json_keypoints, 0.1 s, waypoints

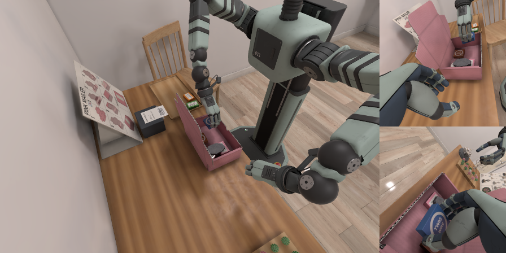R 421 83 901, 0 0 -100, 5 100 0, 49, tips 11 6 105, 17 67 105, 3 69 105, -11 67 102. L 431 392 972, -33 -27 -91, -63 78 0, 31, tips 13 -18 104, 18 -60 105, 3 -61 105, -10 -62 102. Base. Camera 724 565 1528, -24 -60 -76, -90 43 -6
{"right": {"points": [421.1, 83.4, 1021.1, 419.4, 48.6, 901.2, 423.1, 117.9, 901.1], "thumb": [11.3, 6.1, 104.6], "index": [17.4, 67.4, 105.2], "middle": [3.1, 68.7, 105.1], "ring": [-10.9, 67.2, 101.5]}, "left": {"points": [470.0, 424.0, 1080.6, 414.8, 411.5, 971.8, 446.7, 372.2, 972.0], "thumb": [12.5, -17.6, 104.3], "index": [17.6, -60.5, 105.3], "middle": [3.3, -61.2, 105.1], "ring": [-10.3, -61.9, 102.1]}, "base": [0.0, 0.0, 0.000]}

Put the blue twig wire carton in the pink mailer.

{"right": {"points": [418.9, 99.3, 976.4, 417.6, 71.8, 856.4, 420.3, 126.5, 856.4], "thumb": [11.7, 23.3, 103.5], "index": [16.8, 57.4, 103.7], "middle": [3.3, 63.9, 104.3], "ring": [-10.8, 66.6, 101.5]}, "left": {"points": [470.4, 423.0, 1080.9, 414.9, 410.8, 972.1, 446.9, 371.0, 972.3], "thumb": [12.6, -17.2, 104.5], "index": [17.6, -60.7, 105.3], "middle": [3.3, -61.3, 105.2], "ring": [-10.3, -62.3, 102.1]}, "base": [-0.3, 0.2, 0.000]}
